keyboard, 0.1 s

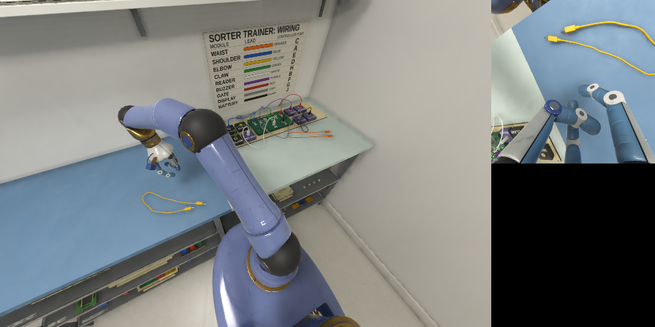R -287 543 410, 26 96 -11, -87 28 41, 26, tips 0 28 102, 15 9 147, -15 8 146. Base. Camera 654, 0 77 64, 100 0 0

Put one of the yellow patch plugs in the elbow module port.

> a1 f2 s9 k1 q3 l2
